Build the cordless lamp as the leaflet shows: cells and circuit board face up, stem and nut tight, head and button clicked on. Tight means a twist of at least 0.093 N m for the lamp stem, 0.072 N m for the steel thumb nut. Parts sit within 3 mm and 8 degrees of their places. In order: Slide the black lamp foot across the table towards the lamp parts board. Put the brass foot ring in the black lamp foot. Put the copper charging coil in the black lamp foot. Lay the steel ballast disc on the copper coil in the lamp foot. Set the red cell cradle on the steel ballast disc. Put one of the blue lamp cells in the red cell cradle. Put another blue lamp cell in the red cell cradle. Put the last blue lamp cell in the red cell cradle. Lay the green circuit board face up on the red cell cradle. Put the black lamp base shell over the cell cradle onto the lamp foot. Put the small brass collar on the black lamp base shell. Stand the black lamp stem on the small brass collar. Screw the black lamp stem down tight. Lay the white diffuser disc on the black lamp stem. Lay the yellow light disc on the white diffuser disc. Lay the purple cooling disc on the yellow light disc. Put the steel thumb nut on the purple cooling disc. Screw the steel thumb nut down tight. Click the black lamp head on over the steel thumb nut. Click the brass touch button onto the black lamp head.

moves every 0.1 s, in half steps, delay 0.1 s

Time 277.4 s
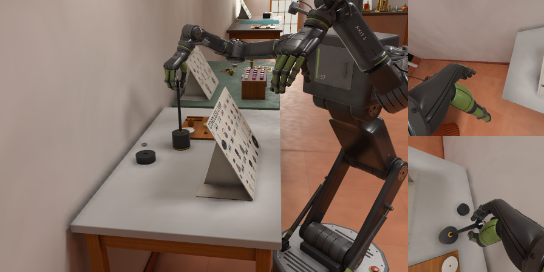C524 R467615631500600501436501423025t515527624i524567625m506567625r490541566l478539559e531596697 L551574486500600500582500558096t515512623i521394624m504394625r487393622l472396602e620583488

R502496499498396501500
R502498499500396500500t500502500i500498500m500497500
R503496497500424500500t500505500i500495500m500495500
R505494496500466500500m500495500
R506496501t500504500i500495500m500495500
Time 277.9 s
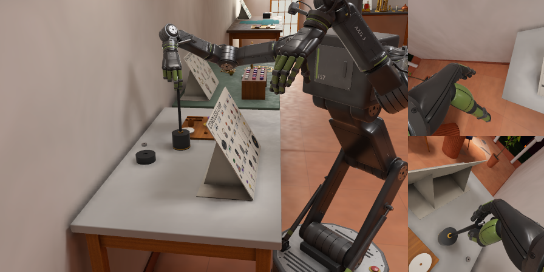C524 R467615631501600499519499402021t515529624i524565625m506564625r490541566l478539559e521598679 L551574486500600500582500558096t515512623i521394624m504394625r487393622l472396602e620583488

Rt500504500i500495500m500495500
Rt500504500i500495500m500495500
Rt500504500i500495500m500495500
Rt500499500i500495500m500494500
Rt500499500i499494500m500494500
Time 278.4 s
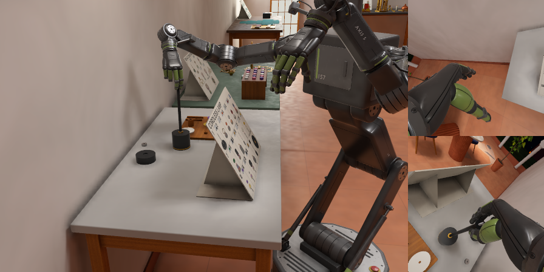C524 R467614631501600499522499402008t515534625i524557626m506556626r490541566l478539559e520597678 L551574486500600500582500558096t515512623i521394624m504394625r487393622l472396602e620583488

Rt500502499i499497499m500499499
Rt500509498m500499499
Rt501514496i499497498m500498498r500500497l501500497
Rt501514496m499496498
R503498500500518500500i499494498m499495497r500500497
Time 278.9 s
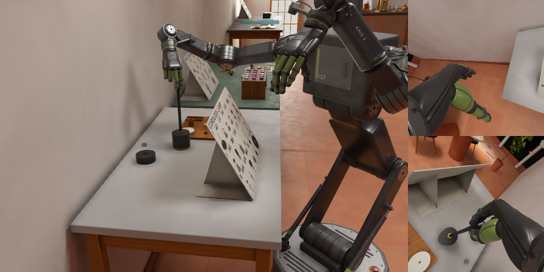C524 R467615631501600500522499402004t515536624i524555625m507554625r490541564l479539558e520597678 L551574486500600500582500558096t515512623i521394624m504394625r487393622l472396602e620583488

R503500500501542502500r500500497l501500498
R503500500501568502500m500496498l501500498
R503502500500586500500t502512496r500500497l500500498
R503502500498596501500i498493497r500500497l500500498e544488573
R503502497498598501500l500500498
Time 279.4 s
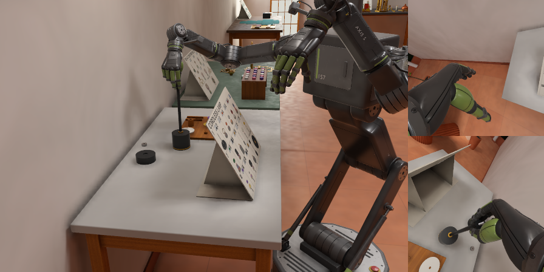C524 R467615631500600500476500403002t514537624i525554625m506552624r490540561l479539555e527599690 L551574486500600500582500558096t515512623i521394624m504394625r487393622l472396602e620583488

R503502497500598500500r500501497l500501498
R500502497500600500500
R500502497500600500500
R502502499500598500500r499501499l500501499
R503502500501588502500
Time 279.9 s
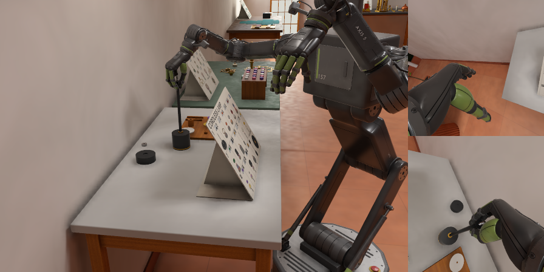C524 R467615631500600500409500459001t514537624i525554625m506552624r490541557l479540552e531596697 L551574486500600500582500558096t515512623i521394624m504394625r487393622l472396602e620583488

R503502500501572502500t503511497i498494498m500497499
R502500499500548500500t502505498i499497499m500499499
R502496499502522499500t500499500i500501500m500501500r501499500l500499501
R503498500502478499500t500497500i500502500m500503500
R503498500502430499500t500496500i500505500m500505500
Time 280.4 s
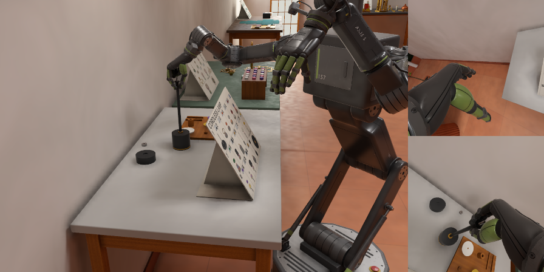C524 R467615631500600499401500512003t514536624i525555625m506553624r490542557l478541552e526600688 L551574486500600500582500558096t515512623i521394624m504394625r487393622l472396602e620583488

R504496502500404500500t501491500i501511500m500513501r500500503l501500502
R504494502498396501500t501490500i500510500m500513501r500499504l501498503
R503496500498396501500t501495500i499506500m500508500r499501505l501499505
R502496499498396501500t501500500m500502500r499500505
R502496499498396501500r500500504l500500503
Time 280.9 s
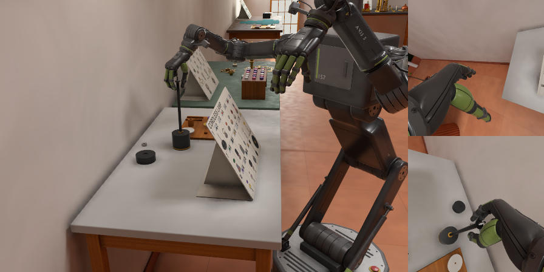C524 R467615631500600500423501437026t514525624i525566625m506567625r491540561l479539555e532596698 L551574486500600500582500558096t515512623i521394624m504394625r487393622l472396602e620583488

R502496499498396501500r500499503
R502498499500396500500r500500502l500500502
R502498499500396500500t500501500i500498500m500498500r500500502
R504496499500426500500t500504500i500496500m500495500
R504496499501466502500i500496500
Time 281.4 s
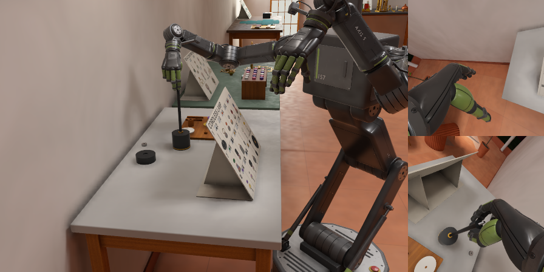C524 R466615631501600499507499400024t515528624i524566625m506566625r490540565l479539559e522598682 L551574486500600500582500558096t515512623i521394624m504394625r487393622l472396602e620583488

Rt500504500i500496500m500495500
Rt500503500i500496500m500495500
R504496502t500503500i500496500m500495500
Rt500503500i500495500m500495500
Rt500503500i500495500m500495500
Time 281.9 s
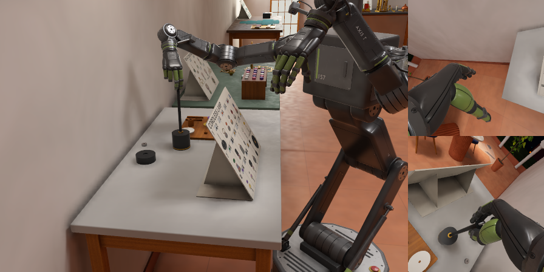C524 R467615631500600500522500402011t515533624i524559625m506558625r490540566l479539560e520597678 L551574486500600500582500558096t515512623i521394624m504394625r487393622l472396602e620583488

Rt500504500i500495500m500495500
Rt500499500i499500500m500495500
Rt500504499i499498499m500499499r500500499
Rt501509497i499496498m500498498r500500497l500500498
Rl501500497
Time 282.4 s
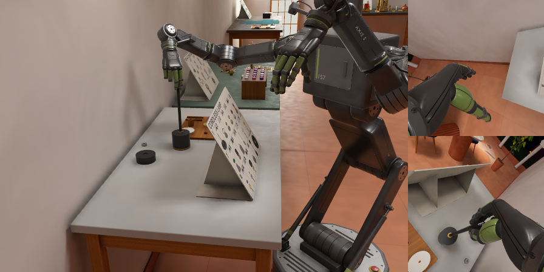C524 R467615631500600500522500402005t515535624i524556626m506553626r490540566l479539560e520597678 L551574486500600500582500558096t515512623i521394624m504394625r487393622l472396602e620583488

R503500500500518500500t501509497i499495498m500497498r500500497
R503502500500542500500t500508498r500500497l501501497
R503502500500568500500i499494499r500500497
R503502500500586500500t501509497i499494498m500497498r500500497l500500498e542498574
R504502499500596500500t502510497i498493498m500496498r500500497l500500498
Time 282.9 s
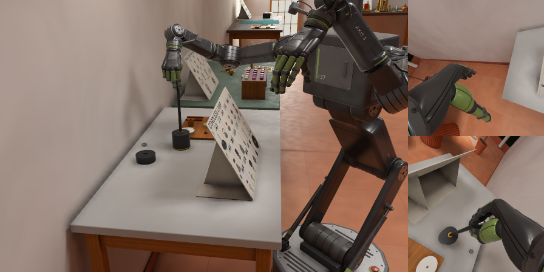C524 R467615631500600500485500401003t514537624i524555626m506553624r490540561l479540555e524599686 L551574486500600500582500558096t515512623i521394624m504394625r487393622l472396602e620583488

R503502497500600500500t503511496m500495498l500500498
R503502497498600501500r500501497l500501498
R503502497498598501500l500501498
R503502497500598500500
R503502497500600500500r499501499l500501499
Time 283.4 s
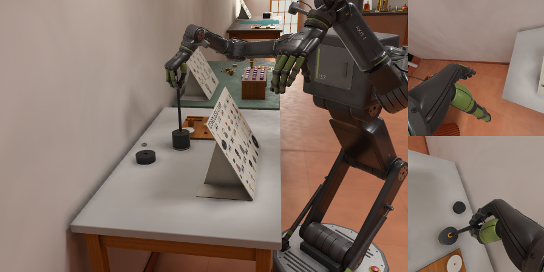C524 R467615631500600500409500458002t515536624i524555626m507553624r491541557l479541552e532595698 L551574486500600500582500558096t515512623i521394624m504394625r487393622l472396602e620583488

R502502499500590500500
R502502499501572502500t503511497m499497499
R503500497503546500500t501505499i499497499m500499500
R503498497502524499500t500499500i500501500m500501500r501499500
Rt500498500i500503500m501503500
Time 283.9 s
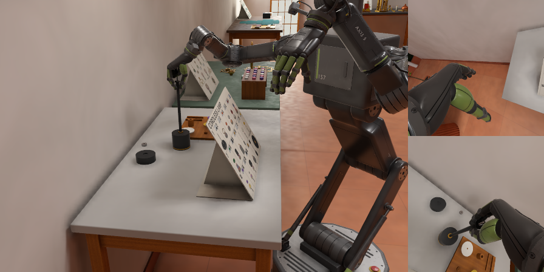C524 R467615631499600500401499511003t514536624i524555626m506553625r490542556l478541551e526599689 L551574486500600500582500558096t515512623i521394624m504394625r487393622l472396602e620583488

Rt501496500i500505500m500505500
Rt501491500i501512500m500513500r500500503l501498502
Rt501490500i500510500m500514500r500499504l500499503
Rt501495501i500506500m500508501r499501505l500499503
R503496500500488500500t500500501r499500505l500499505
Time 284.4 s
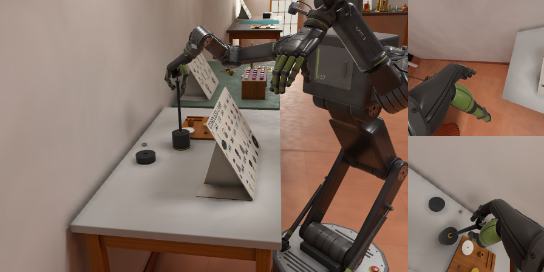C524 R467615631500600500401500513026t515526624i524566626m507566625r491540560l478540554e526599688 L551574486500600500582500558096t515512623i521394624m504394625r487393622l472396602e620583488

R503496500500450500500t500502500
R503496500500414500500r500499503l500499504
R504496502498398501500r500500502
R503496500498396501500r500500502
R501496502498396501500
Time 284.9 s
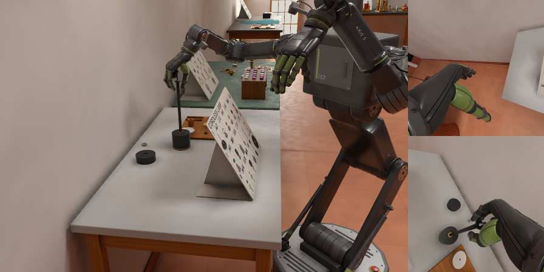C524 R467615631500600501417501445025t515527624i524567626m506567626r490540565l478539559e532595698 L551574486500600500582500558096t515512623i521394624m504394625r487393622l472396602e620583488

R500496500497396500500
R502496499497396500500
R502496499498396501500
R502496499500396503500
R503496497500408500500t500504500i500494500m500494500
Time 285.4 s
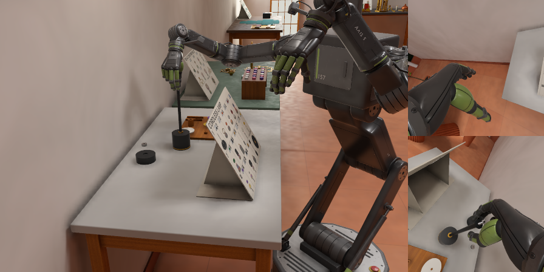C524 R466615631500600499488499401025t515527624i524567626m506567626r490540566l478539559e527598690 L551574486500600500582500558096t515512623i521394624m504394625r487393622l472396602e620583488

R506496498500446500500
R506496501501482502500t500504500i500494500m500494500
R504498502t500504500i500494500m500494500
R504498502t500504500i500494500m500494500
Rt500504500i500494499m500494499
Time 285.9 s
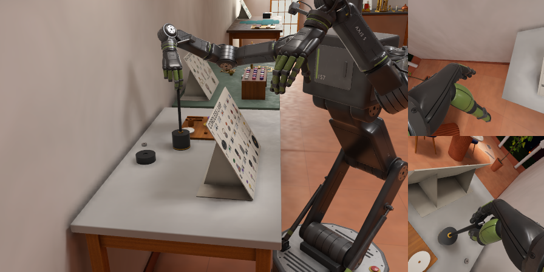C524 R467615631500600499521499402011t515532624i524558626m506558626r490540566l478539559e520597679 L551574486500600500582500558096t515512623i521394624m504394625r487393622l472396602e620583488

Rt500504500i500493499m500494499
Rt500504500i499499500m500499500
R503498500500506500500t500503499i499498499m500499499
R503500500500528500500t501508497i498496498m499497498r500500498l501501499
R503502500500554500500t501512496i498493497m499494497r500500497l501501497
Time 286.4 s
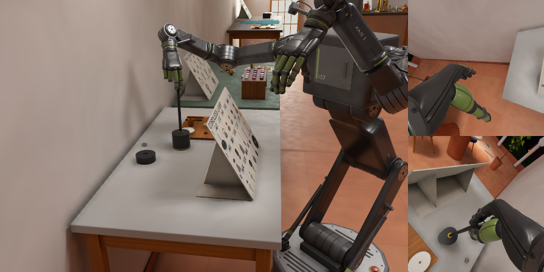C524 R467615631500600500513500401005t515535624i524555625m506554625r490540566l478539559e522598681 L551574486500600500582500558096t515512623i521394624m504394625r487393622l472396602e620583488

R503502500500578500500e539502569
R503500500500592500500t502512496i498493497r500500497l501500497
R503500500500598500500r500500497l501501498
R503500500500600500500l501501498
R502500499500600500500r500500497l500500498
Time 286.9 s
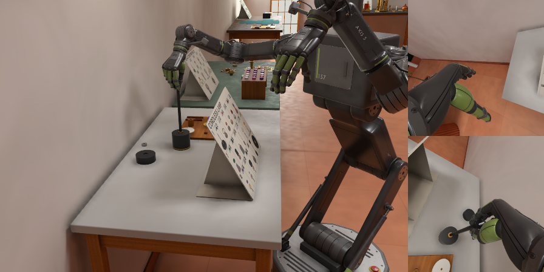C524 R467615631500600500444500417002t514537624i524555625m506553624r490540561l479540555e530597695 L551574486500600500582500558096t515512623i521394624m504394625r487393622l472396602e620583488

R502502499500598500500
R502502499500598500500r500501497l500500498
R502502499500596500500
R502502499501582502500
R502500499501560502500t502507498i499495499m500498499
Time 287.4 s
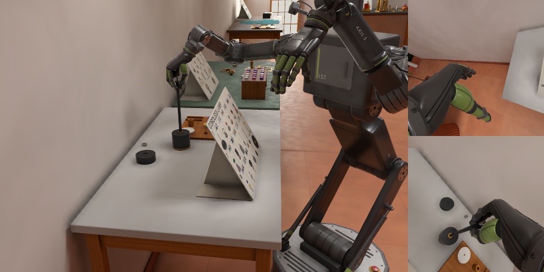C524 R467615631500600499400500491002t514537624i524554625m506553624r490541558l479540552e530597695 L551574486500600500582500558096t515512623i521394624m504394625r487393622l472396602e620583488

R504498499502534499500t501502500i500499500m500499500
R503498500500502497500t500498500i500502500m500502500r500499501l500500501
R503498500500454497500t500497500i500504500m500504500
R504498502502414499500t500494500i500508500m500510500
R503496503500398500500t501491500i500510500m500513500r500500502l500500502
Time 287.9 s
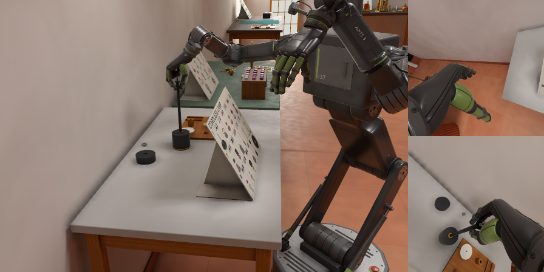C524 R467615631500600500401500489009t513533624i524557625m506556625r490540559l478540553e528598692 L551574486500600500582500558096t515512623i521394624m504394625r487393622l472396602e620583488

R503494503498394501500t501494500m500509500
R503494500498396501500t501498500m500504501r500501504l501498503
R502496499498396501500r500500504l501498503
R502496496497396500500
R503496497499396498500r500500502l500500502
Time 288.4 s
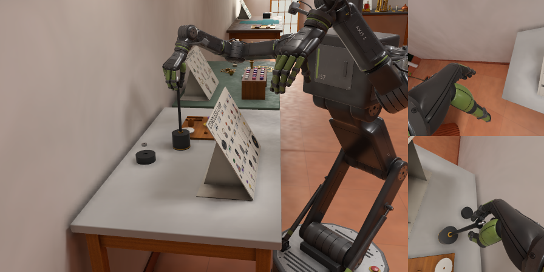C524 R467615631500600500452500412024t514527624i524566625m506566625r490540563l479538557e531596697 L551574486500600500582500558096t515512623i521394624m504394625r487393622l472396602e620583488

R503496497500396500500r500500502
R504496499498408501500t501504500i500496500m501495500r500500502l500501502
R504496499498446501500
R504496499501482502500t500504500i500496500m500494500
R504496502t500503500i500496500m500494500
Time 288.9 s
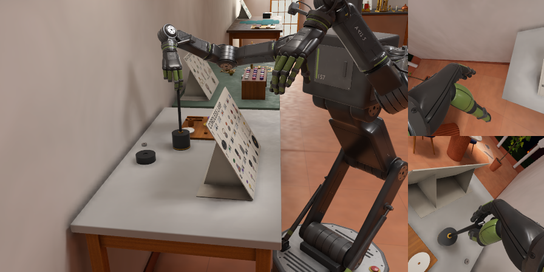C524 R467615631500600499521499402017t515531624i524563625m507562626r490540566l479539559e521597679 L551574486500600500582500558096t515512623i521394624m504394625r487393622l472396602e620583488

Rt500503500i500496500m500494500
R503498500500500500500t500503500i500495500m500494499
Rt500504500i500495500m500494499
Rt500504500i500495500m500499499
Rt500499500i500495500m500501500
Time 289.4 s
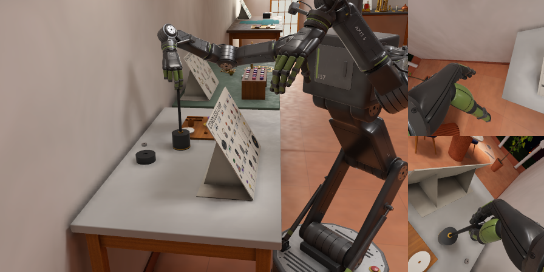C524 R467615631500600499522499402006t515535624i524557626m507554625r490540566l479539559e521597679 L551574486500600500582500558096t515512623i521394624m504394625r487393622l472396602e620583488

Rt500504499i499498499m500498499
Rt501508497i499497498m499495498r500500498l500500498
Rt501509497r500500497l501500497
R503498500500508500500t501509497i499496498m500495498
R504498499500530500500t501508498i499495498m500496499r500500497l501501497
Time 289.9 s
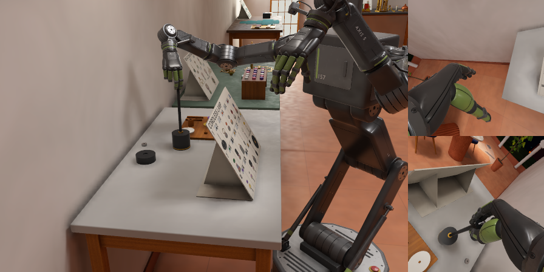C524 R467615631500600499521499402003t515536624i524556625m506553624r490540564l479539557e521597679 L551574486500600500582500558096t515512623i521394624m504394625r487393622l472396602e620583488

R504498499500554500500m500497499r500500497
R504500502500576500500l500500498e537502568
R503500500500592500500t501509498i498495499r500500497l500500498
R504500499500598500500t502510497i498494498m500497499l500500498
R503502497500598500500t502511496i498493497m500496498r499501497l500501498
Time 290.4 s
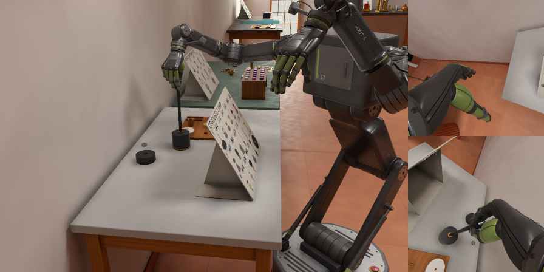C524 R467615631500600500451500413002t514537624i524556625m506552625r491540559l479540553e530596696 L551574486500600500582500558096t515512623i521394624m504394625r487393622l472396602e620583488

R503502497500598500500l500501498
R503502497500598500500
R503502497500600500500i498493498r500501499l500501499
R500500497500596500500
R502500499500580500500
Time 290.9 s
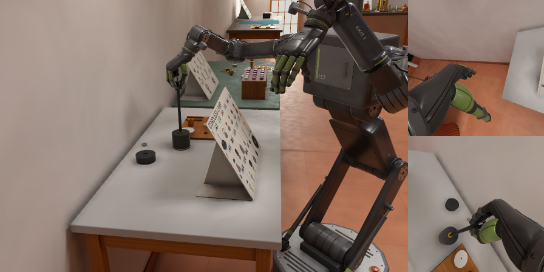C524 R467615631500600500403500476002t514537624i524556625m506551624r490541557l478541551e531595697 L551574486500600500582500558096t515512623i521394624m504394625r487393622l472396602e620583488

R502500499500560500500t502507498i499496498m500498499
R503498500502536499500t500502500i500499500m500499500
R503496500t500499500i500502500m500502500
R503496500502504499500t500497500i500504500m500504500
Rt500494500i500507500m500510500r500499501l500499501
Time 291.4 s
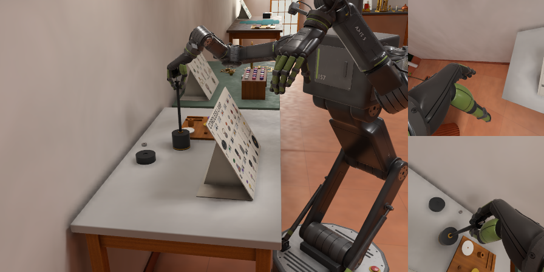C524 R467615631500600500401500513005t514535624i524557625m506552624r490542557l478542551e526599689 L551574486500600500582500558096t515512623i521394624m504394625r487393622l472396602e620583488

Rt501490500i500509500m500515501r500499502l500498503
Rt501491500r500499506l500499502
Rt501497500m500506500l501499505
R503498500500480500500
R503498500500440500500m500499500r500500502l500500503
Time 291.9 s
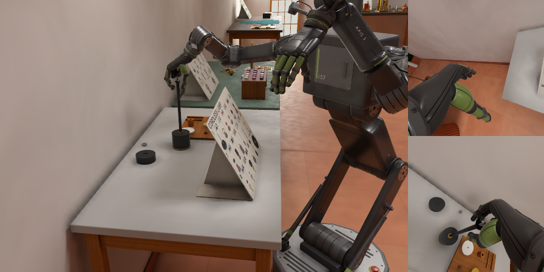C524 R467615630500600500401500512026t515526624i524566625m506567625r490540562l479540556e526599688 L551574486500600500582500558096t515512623i521394624m504394625r487393622l472396602e620583488

R503496500500410500500r500500502l500500502
R504496502500398500500r500500502l500500502
R503496500498396501500r500500502
R502496499498396501500
R500496500498396501500r500500501
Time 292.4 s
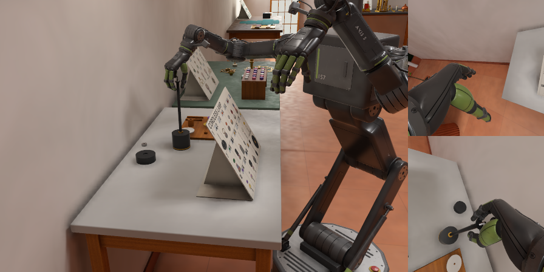C524 R467615631500600501425501434025t515527624i524567625m506566625r490540565l478540559e532595698 L551574486500600500582500558096t515512623i521394624m504394625r487393622l472396602e620583488

R500496500497396500500
R502496499498396501500
R503496497500396500500
R504496499500414500500t500504500i500495500m500496500
R506496498500454500500
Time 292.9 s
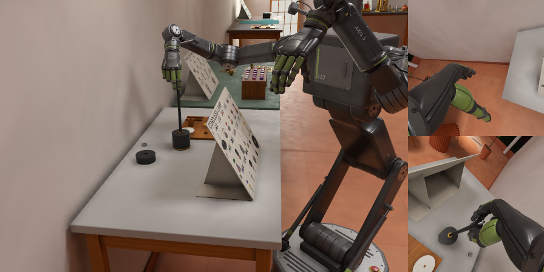C524 R466615631501600499510499400025t515527624i524567625m506566625r490540566l478540559e523598684 L551574486500600500582500558096t515512623i521394624m504394625r487393622l472396602e620583488

Rt500504500i500495500m500495500
R504498502501500502500t500503500i500495500m500495500
Rt500503500i500495500m500495500
Rt500503500i500495500m500495500
Rt499504500i500494500m500495500
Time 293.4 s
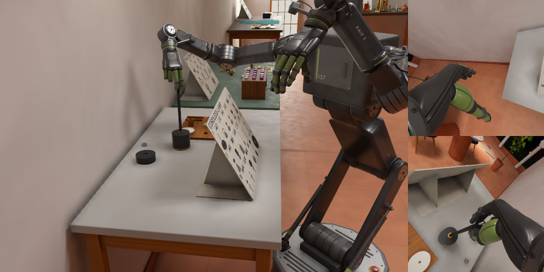C524 R467615631500600499521499402010t516533624i524557626m506558625r490540566l478540559e520597679 L551574486500600500582500558096t515512623i521394624m504394625r487393622l472396602e620583488

Ri500494500m500495500
Rt500504500i499499500m500495500
Rt500502500i499497499m500500499
Rt501507498i498496498m500499499r500500499
Rt501509497i499493498m500498498r500500497l501500497
R503498500500510500500
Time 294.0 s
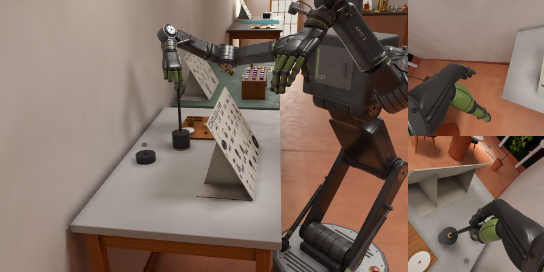C524 R467615631500600500521500402004t515535624i524555626m506554625r490540565l478540559e520597679 L551574486500600500582500558096t515512623i521394624m504394625r487393622l472396602e620583488

R503500500500534500500t501509497m500496498r500500497e518504534
R504502499500560500500i498493498r500500497l500500498
R503502500500582500500t501509497l500500498
R503502500500594500500t502511497i498493497m499496499r500500497l500500498
R503502500500598500500t503512497r500500497l500501498
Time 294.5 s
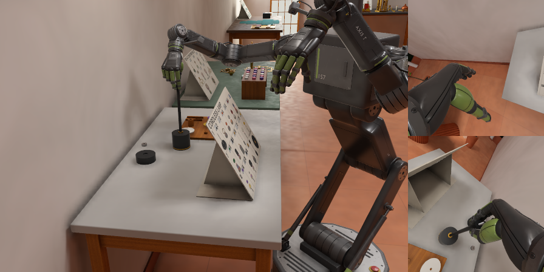C524 R467615631500600500473500404003t514536624i525554626m507553624r490540561l479540555e526598689 L551574486500600500582500558096t515512623i521394624m504394625r487393622l472396602e620583488

R504502499500598500500t503513496i498492497m499495498l500501498
R504502499500600500500t502512496r500501498l500501498
R503502497501600502500m500496498r500501498l500501498
R502502499501600502500
R500500497500592500500
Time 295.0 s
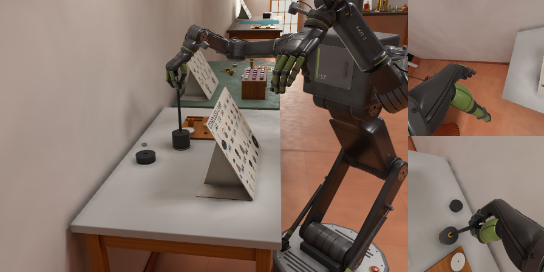C524 R467615631500600500408500462000t513537624i525553626m506552624r490541557l478541552e532595698 L551574486500600500582500558096t515512623i521394624m504394625r487393622l472396602e620583488

R500500497500578500500i497493497r499501499
R502500499501556502500t503510497i497494498m500497499r499501500
R503498500503530500500t503503499i499501499m500504500r500499502l501499502
R504496502502492499500t503494501i499509500m501511501r500499506l501498506
R504498502502444499500t502490501i500513500m501514501l501498507
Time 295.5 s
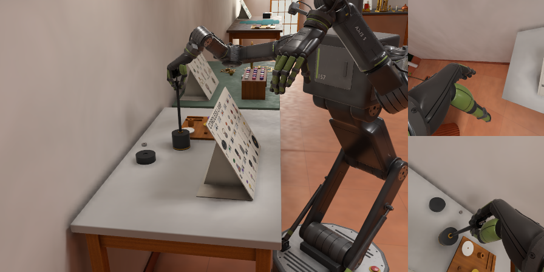C524 R467615631500600500401500511002t513537624i525555626m506554624r490541558l479541552e526599689 L551574486500600500582500558096t515512623i521394624m504394625r487393622l472396602e620583488

R504498502500410500500t502489501i500511500m501512501
R503496500500398500500i500506499m500506500r500500502l500500503
R503496500498396501500t500498500r500500502l500500502
R502496499498394501500i499500500r500500502
R500494500498396501500m500499500r500500502
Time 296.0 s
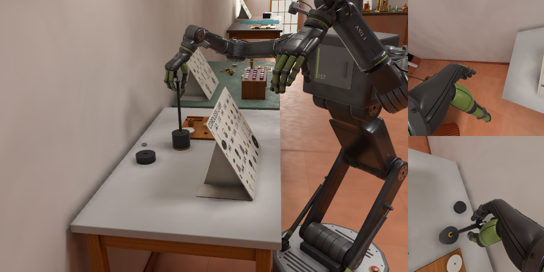C524 R467616631500600501425501434026t515526625i524567625m506567625r490540564l479539559e532595699 L551574486500600500582500558096t515512623i521394624m504394625r487393622l472396602e620583488

R502496499497396500500r500500502
R502498499500396500500t500501500i500499500
R502498499500396500500
R503496497500414500500t500506500i500495500m500495500
R506494498500454500500i500495500
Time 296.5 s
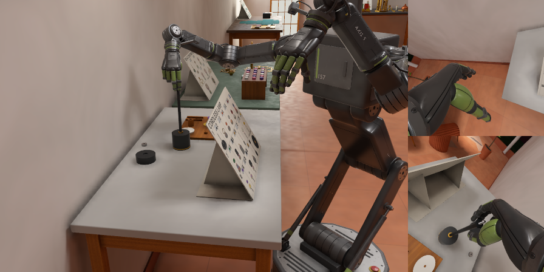C524 R466615631501600499509499400024t515527625i524566625m506566625r490540566l479539560e523598684 L551574486500600500582500558096t515512623i521394624m504394625r487393622l472396602e620583488

R506496501501486502500t500506500i500495500m500495500
Rt500506500i500494500m500495500
Rt500505500i500495500m500495500
Rt500505500i500494500m500495500
Rt500501500i500494500m500495500
